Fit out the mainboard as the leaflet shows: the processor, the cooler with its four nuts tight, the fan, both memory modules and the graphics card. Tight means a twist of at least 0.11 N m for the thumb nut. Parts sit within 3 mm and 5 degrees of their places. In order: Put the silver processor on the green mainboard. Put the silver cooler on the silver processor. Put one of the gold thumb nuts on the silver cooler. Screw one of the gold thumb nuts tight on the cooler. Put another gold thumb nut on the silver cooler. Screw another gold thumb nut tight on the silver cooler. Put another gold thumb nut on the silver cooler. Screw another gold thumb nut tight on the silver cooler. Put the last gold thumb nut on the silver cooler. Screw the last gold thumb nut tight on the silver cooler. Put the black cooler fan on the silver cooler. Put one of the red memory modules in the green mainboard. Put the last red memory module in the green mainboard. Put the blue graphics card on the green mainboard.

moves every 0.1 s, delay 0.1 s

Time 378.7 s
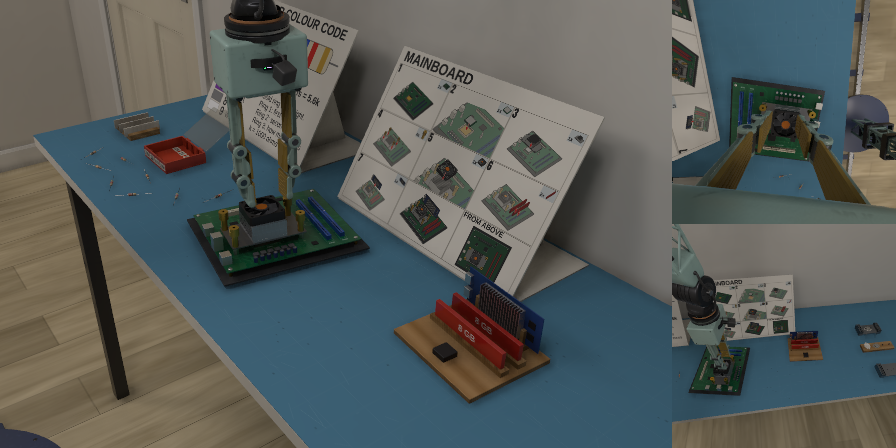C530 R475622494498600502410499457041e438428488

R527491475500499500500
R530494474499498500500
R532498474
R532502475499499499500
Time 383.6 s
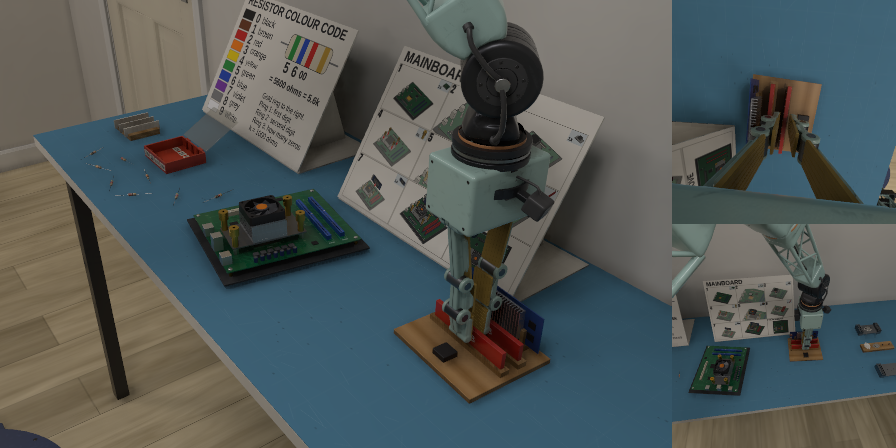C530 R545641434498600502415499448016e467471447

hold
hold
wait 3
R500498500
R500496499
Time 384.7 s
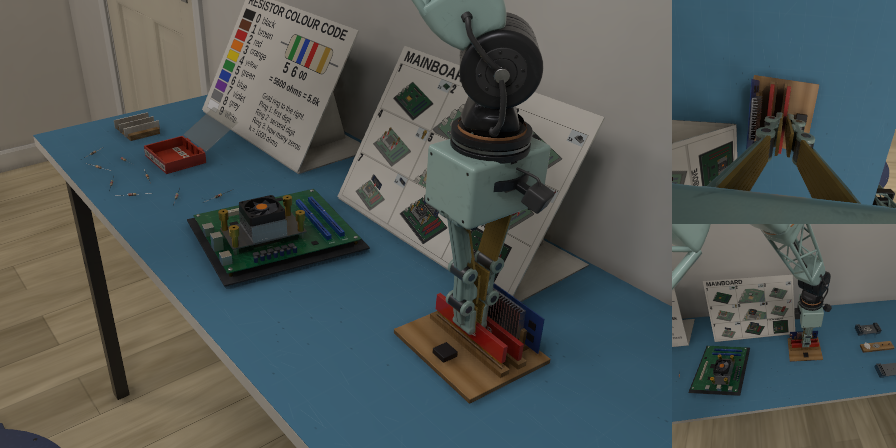C530 R544638434499600502415500448005e466468447

R501483500500500501500
R500483499
R500486499
R499488499
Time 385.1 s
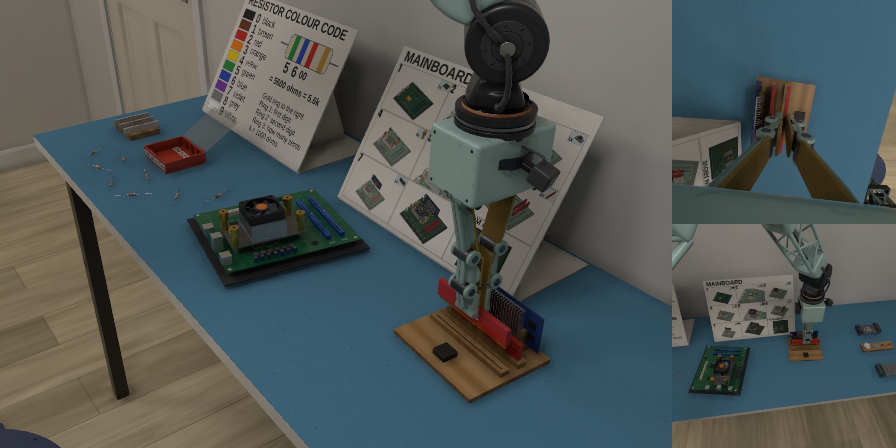C530 R545631434498600502415499448005e464464447

R500490500
R500493500
R500497500
hold
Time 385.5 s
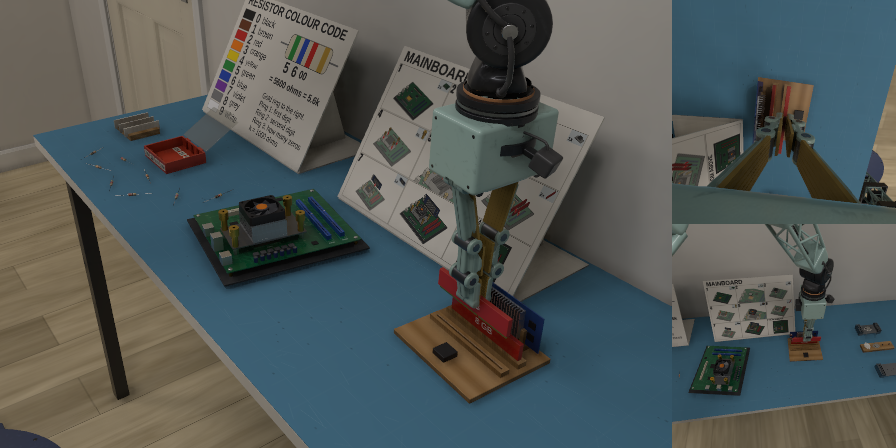C530 R545627434498600502415499448005e462462447

hold
R500499501
R499497501
R497493503
R496490504
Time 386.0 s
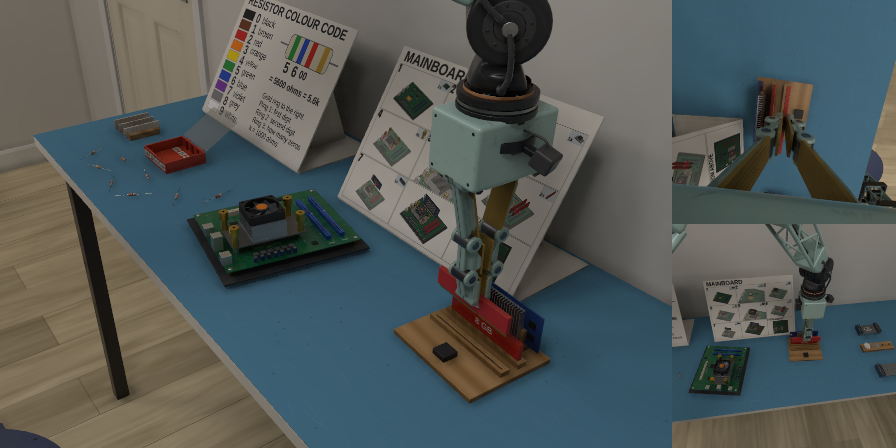C530 R544626434498600502415499448005e462461447

R496487505
R496485505500499500500
R494485507500496501500
R492487509500493501500
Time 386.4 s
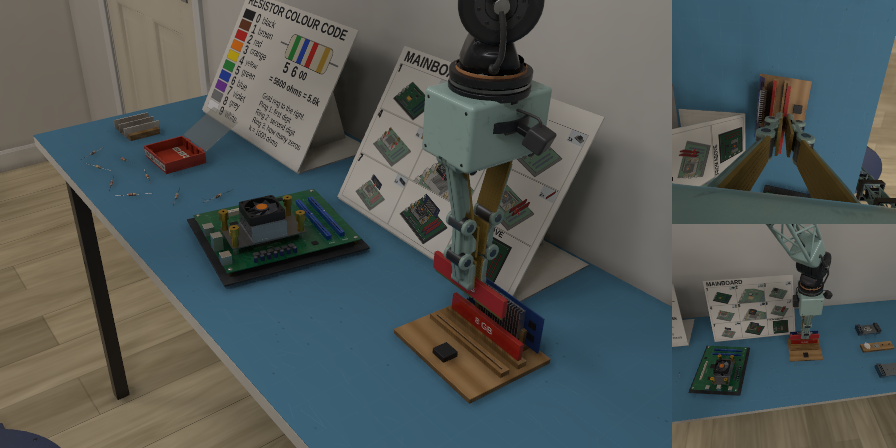C530 R542621436499600502415500447005e460456449

R491490511500488501500
R491492513500484501500
R491497514500481501500
R491501515500481501500
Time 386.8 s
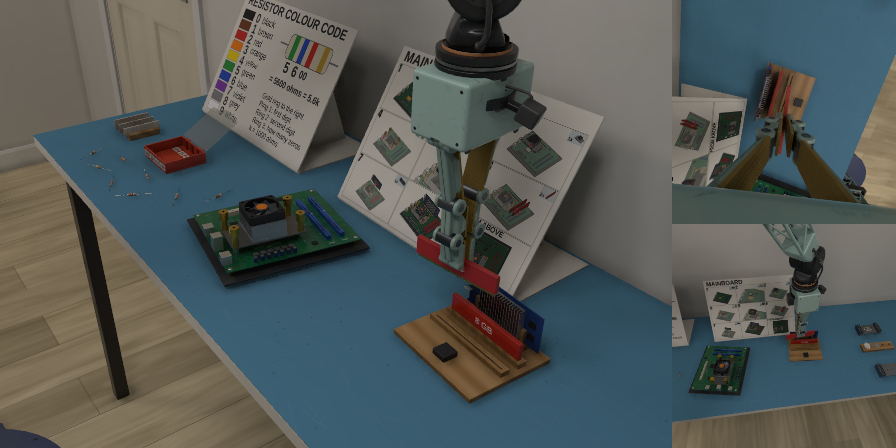C530 R539617441498600501427499432005e457451452

R490501515501482501500
R490500516501482500500
R491499516501482500500
R492499516500482501500
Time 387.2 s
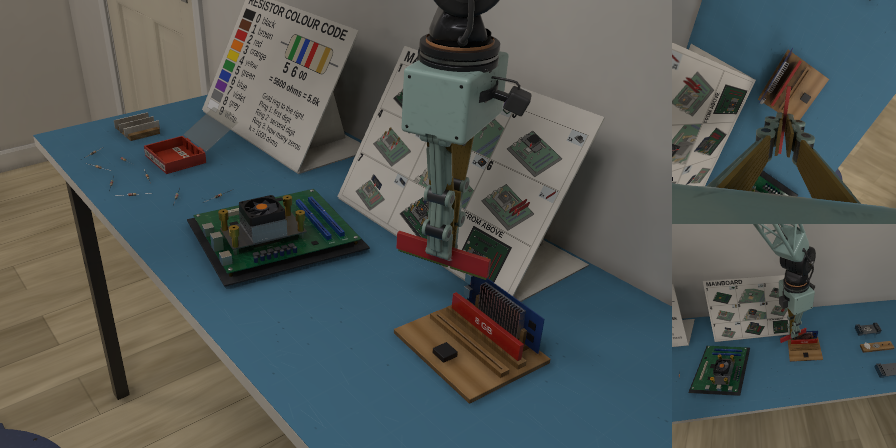C530 R535617447498600501448499415005e456449455

R492499515500482501500
R491500515500481501500
R490500514501481500500
R492499515501482500500
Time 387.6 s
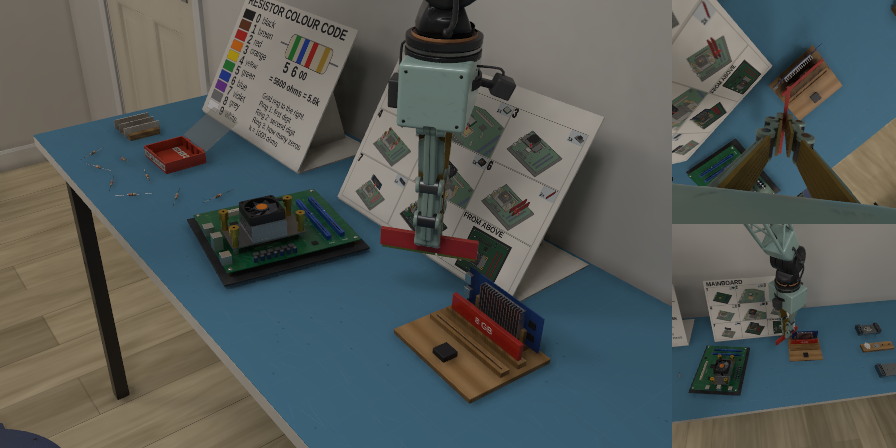C530 R531617453497600500473499404005e454447459

R491499515501482500500
R491499515500482501500
R492500514500481501500
R492500515500481501500
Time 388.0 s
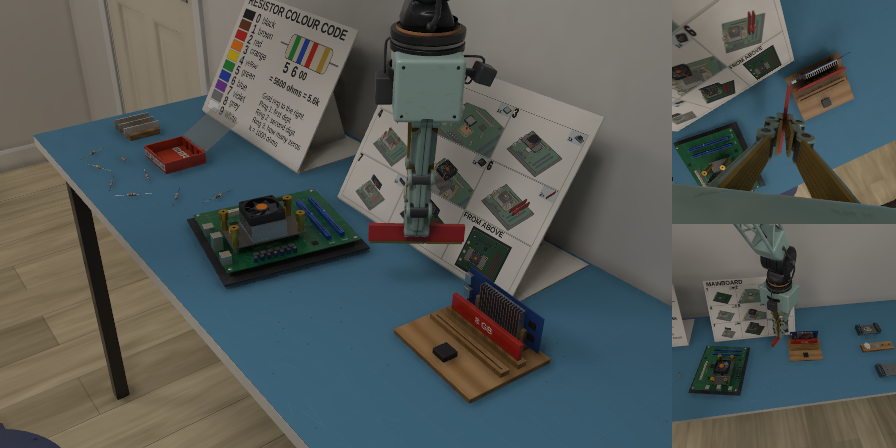C530 R528617459497600499500499400005e453444463

R491500515501482500500
R491500515501482500500
R490500515501482500500
R490501515500482500500
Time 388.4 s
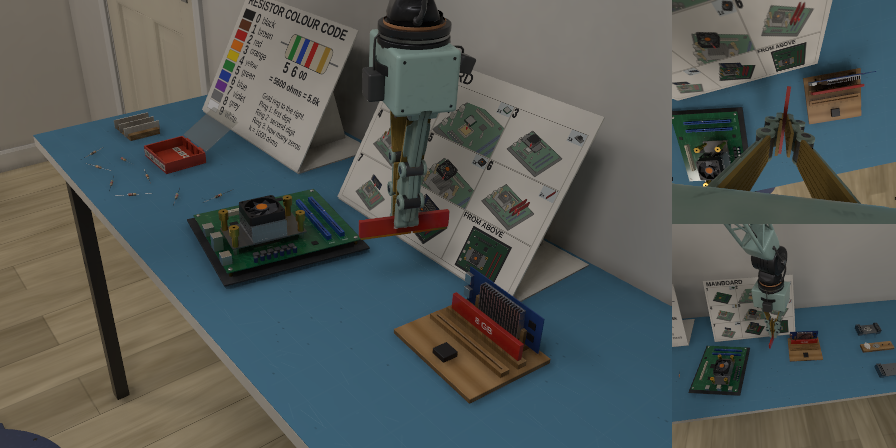C530 R525617465498600499527499404005e451442467

R491500515500482501500
R491500514500481501500
R491501515500481501500
R491500516501482500500
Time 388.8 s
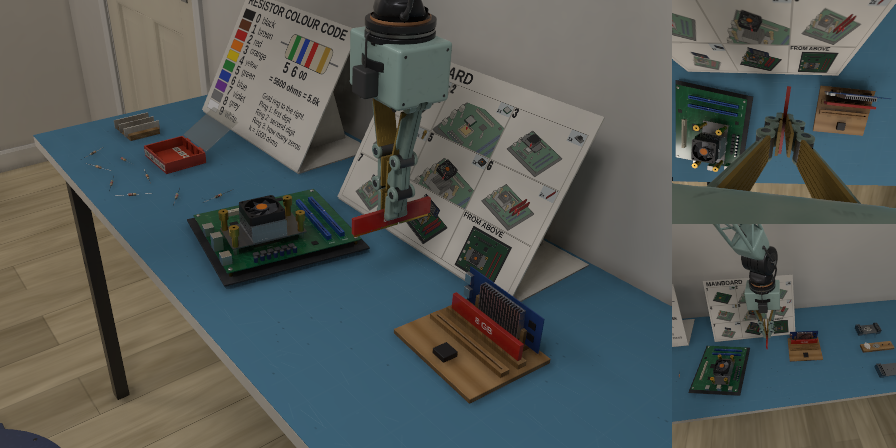C530 R521617471498600498552499414005e450440471

R491500516501482500500
R491500514500482500500
R492500514500482500500
R492499515500481501500
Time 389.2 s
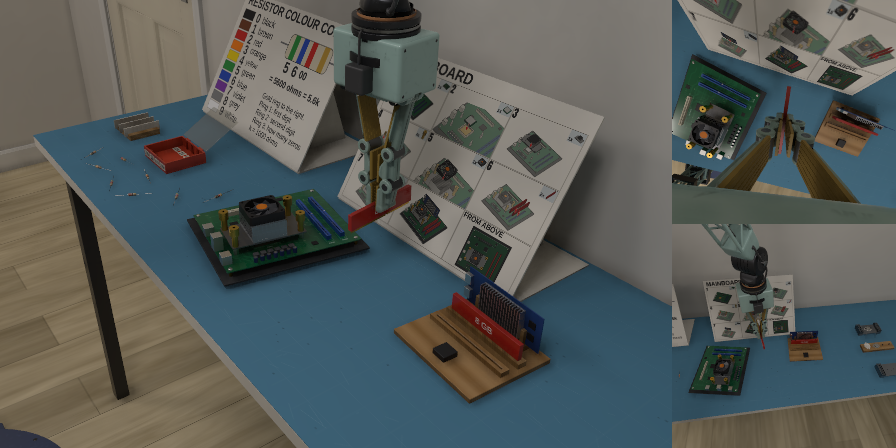C530 R518618478499600497572499431005e449439475

R491498516501481501500
R490498515501482501500
R491499515501482500500
R492499516500481500500
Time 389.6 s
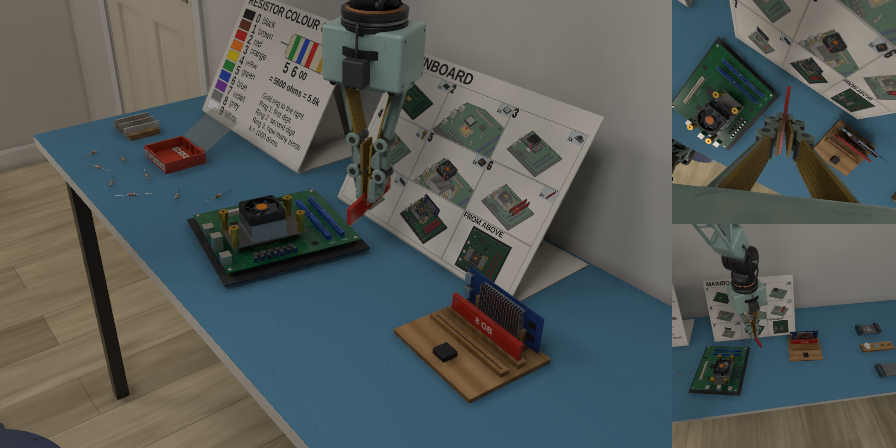C530 R514617484499600497588500453005e447437479

R492500516500481500500
R492500515500482500500
R492501515501482500500
R492502515501482501500
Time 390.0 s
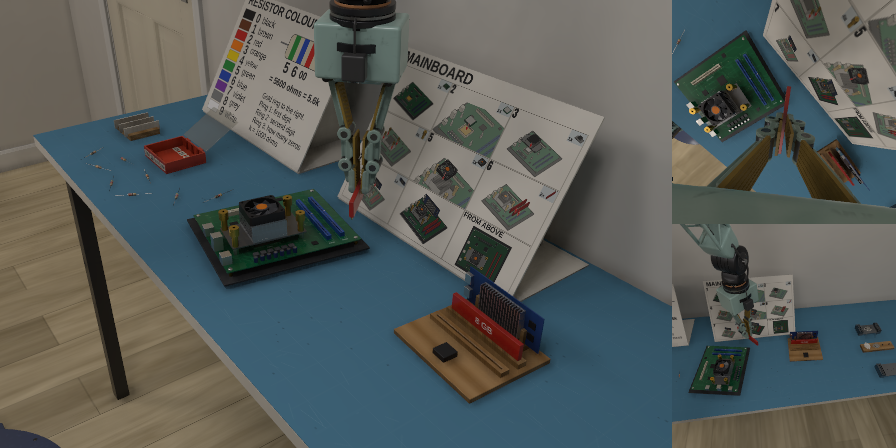C530 R511617491501600497598499479005e446436483

R491501514500482501500
R491500513500482500500
R491499514501481500500
R492499515501481500500
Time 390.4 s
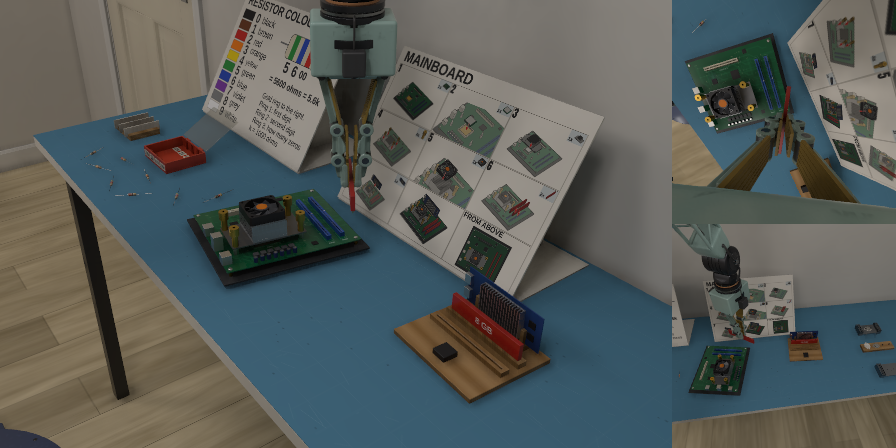C530 R508617497501600497600499506005e444435487

R491499515500482501500
R490498515500482501500
R490499515500483500500
R490500514501486500500
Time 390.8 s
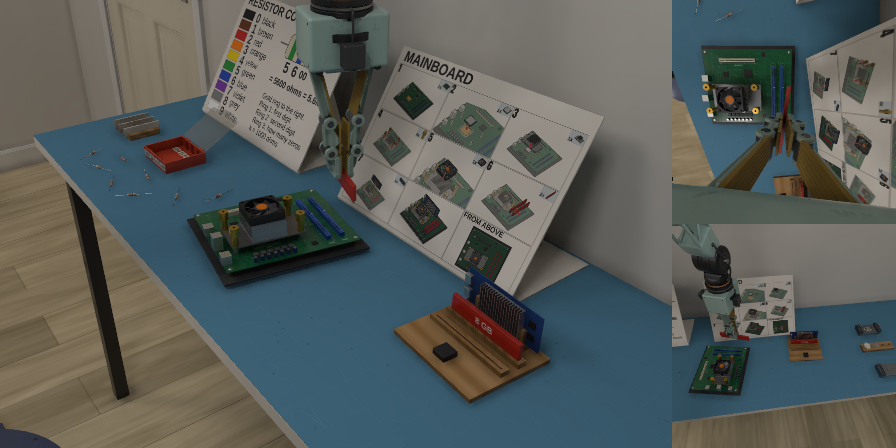C530 R504617504501600497595499532005e443434492

R491501514501492500500
R492503514
R492507514
R493512512
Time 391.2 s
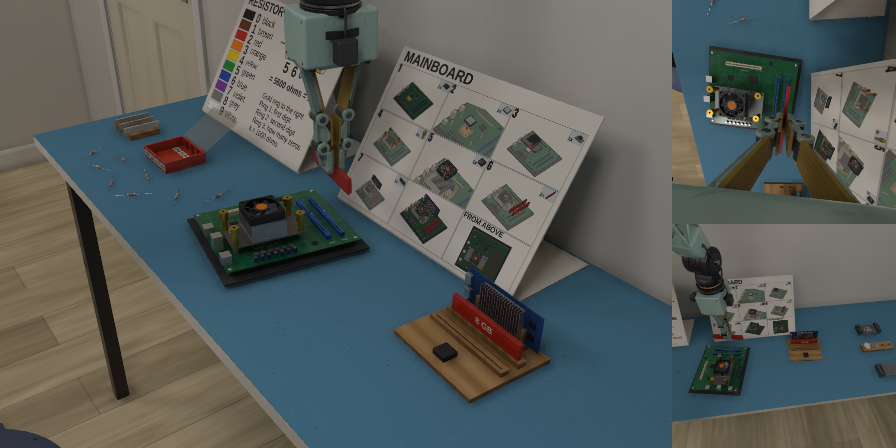C530 R501618510502600498591499542005e441433496

R494514510
R496516507
R497517504
R499517501
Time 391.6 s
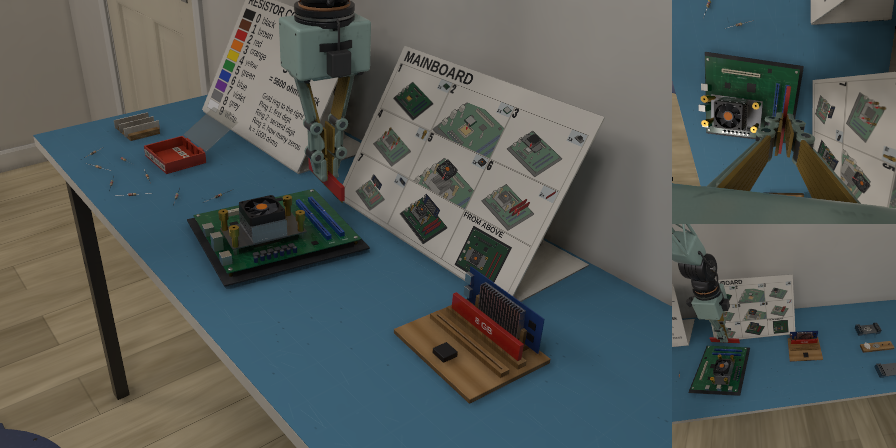C530 R498624513502600498591499542005e443436499

R500517500
R500516500
R500515500
R501512500
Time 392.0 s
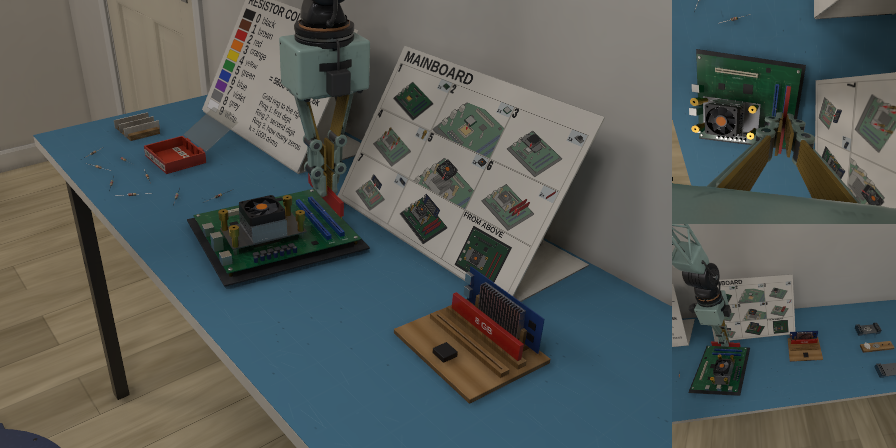C530 R498631513501600498591500541005e447441500

R501509501
R500507501
hold
hold
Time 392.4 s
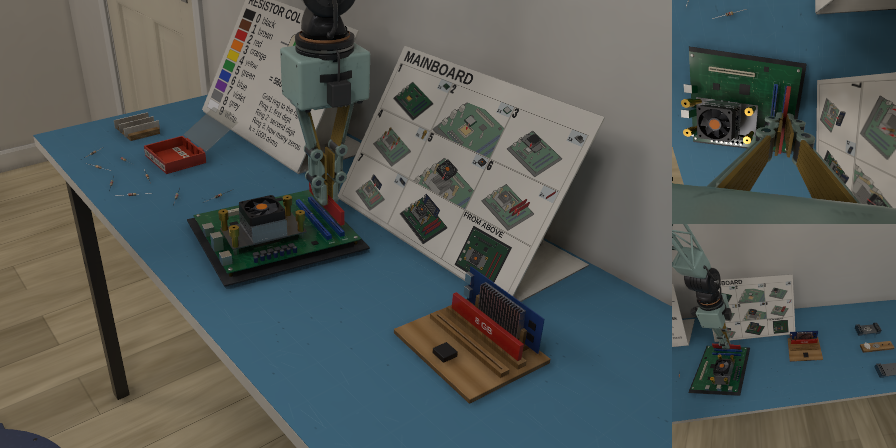C530 R498635514502600498591499542005e449445501

hold
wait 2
R500500500499499500500
hold
R500501499
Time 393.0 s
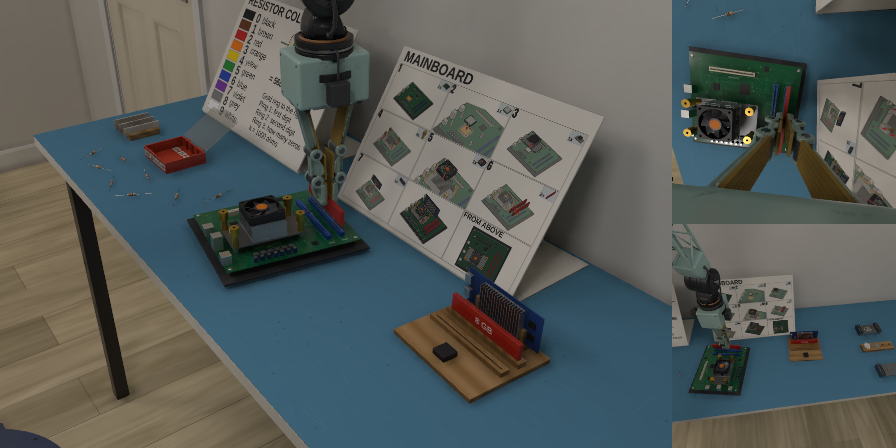C530 R498635514502600498591499542005e449445501

R499501499
R499502499
hold
R500502500
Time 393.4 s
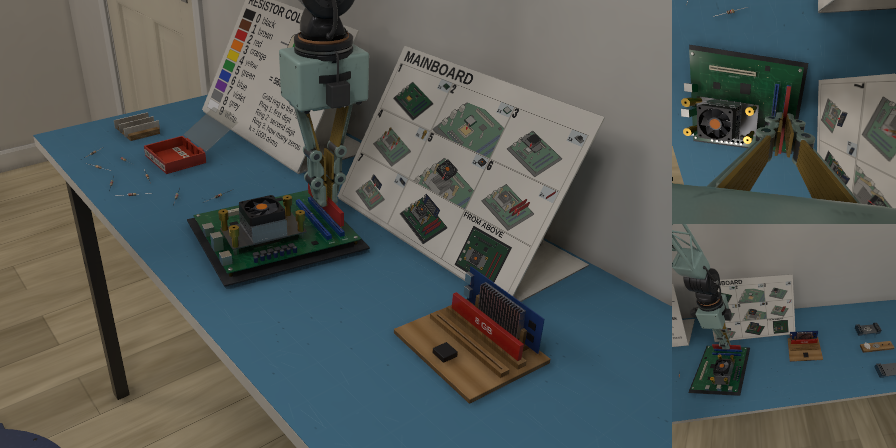C530 R498635513502600498591499542005e449445502

hold
hold
hold
hold
hold
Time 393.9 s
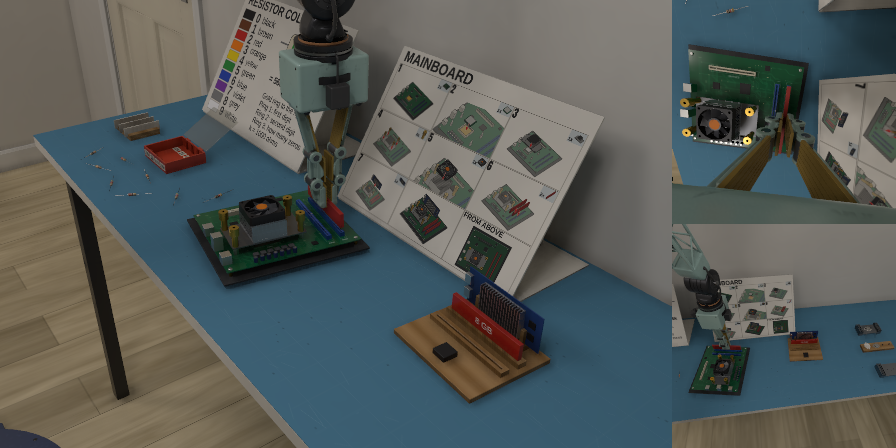C530 R498636513502600498591499542005e450445502

hold
R500501500
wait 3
R501501500
hold
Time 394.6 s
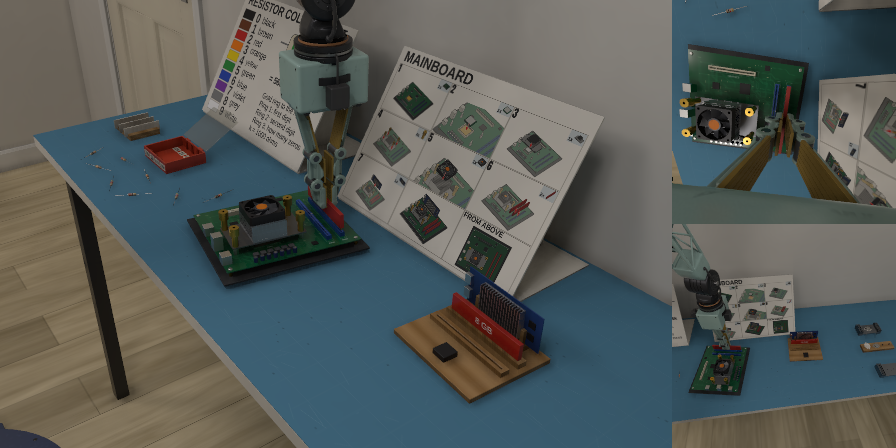C530 R498636513502600498591499542005e450445502

R500501501
R499501501
hold
R500502499
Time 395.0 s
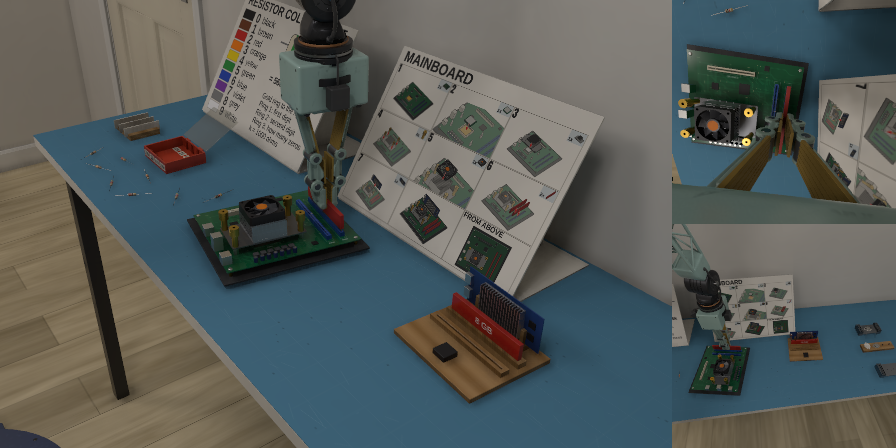C530 R498637514502600498591499542005e450446502

hold
R500502500
hold
R500501500
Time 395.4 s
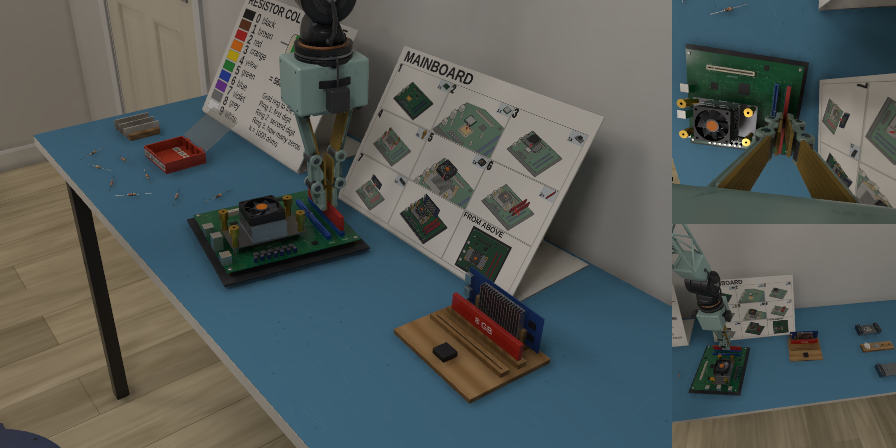C530 R498637514502600498591499542005e450446502

R500502501
hold
R500503501
hold
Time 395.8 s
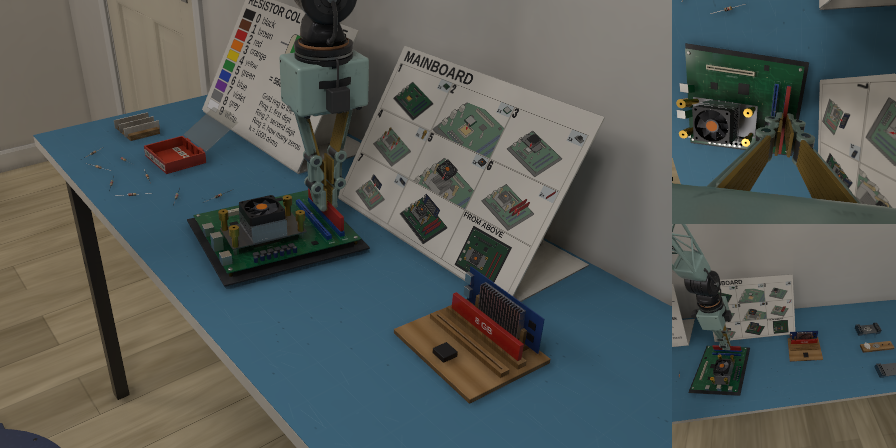C530 R498637514502600497591500542005e451447502

R500504500
hold
R500504500
hold
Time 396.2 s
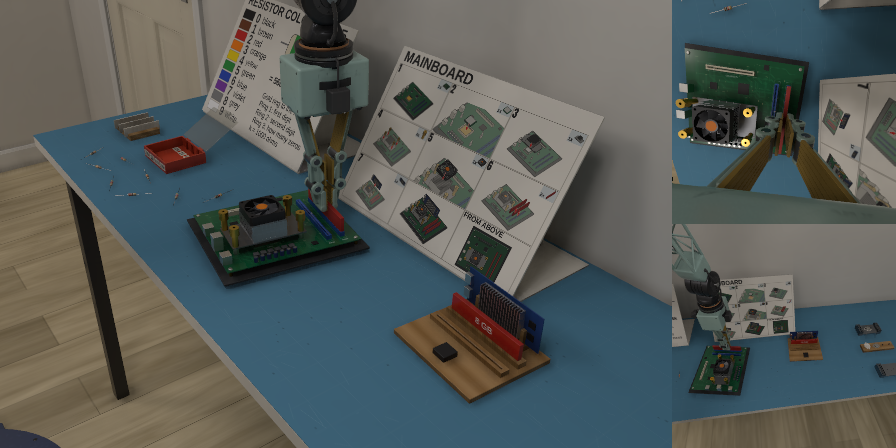C530 R498638514502600498591500542005e451447502

R500505501
R500506500
R500507500
hold
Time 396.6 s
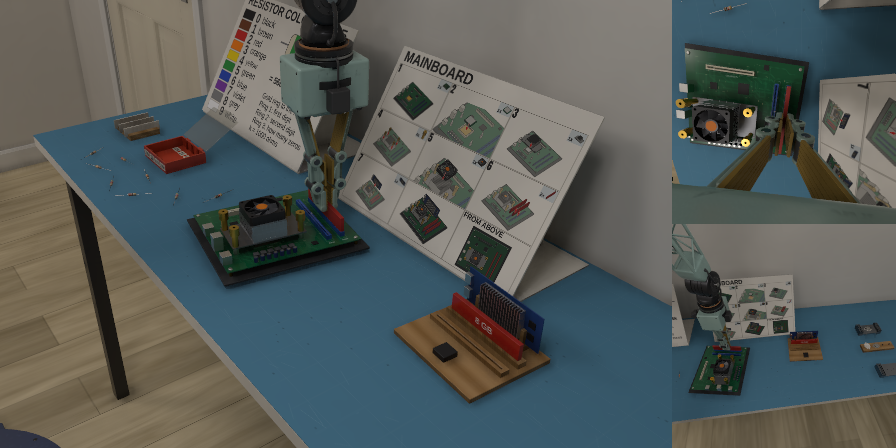C530 R498638514502600497591500542005e451447502

hold
R500508500
hold
R500509500
hold
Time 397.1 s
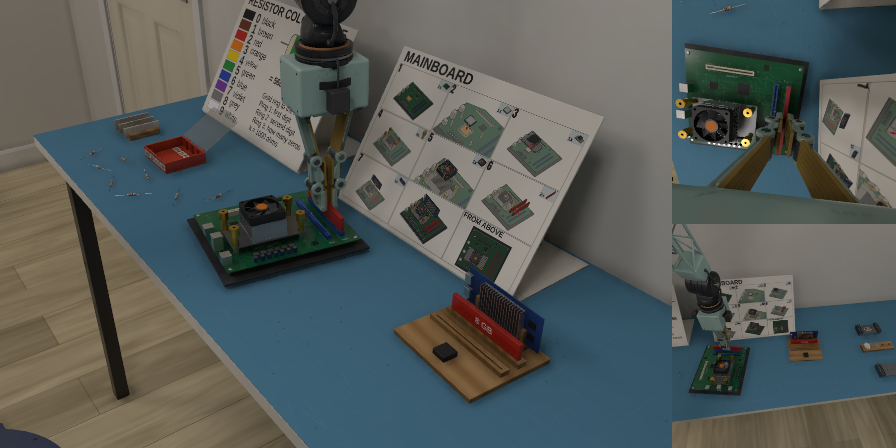C530 R498638514502600498591499542005e451447502

hold
hold
R500508500
R501507500
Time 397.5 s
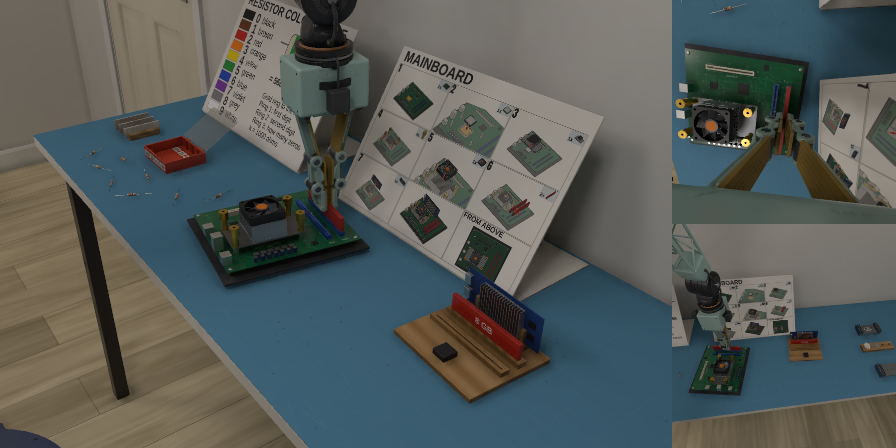C530 R498638514502600498591499542005e451447502

R501505499
R501503500
R500501500
hold
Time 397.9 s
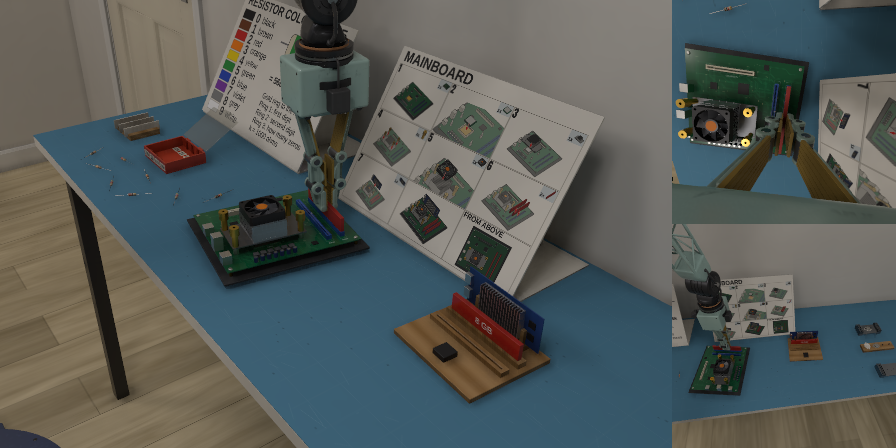C530 R498638514502600498591500542005e451447502

R501500500
hold
hold
hold
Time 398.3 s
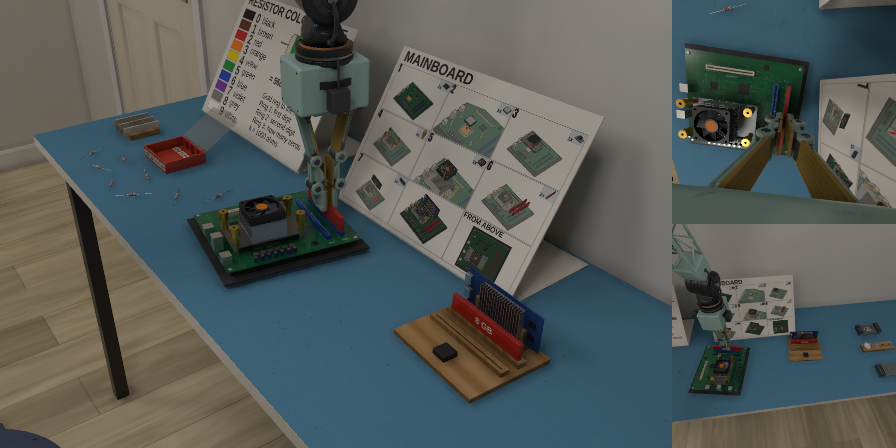C530 R498638514501600498591500542005e451447502

hold
hold
R500499500
R500499499
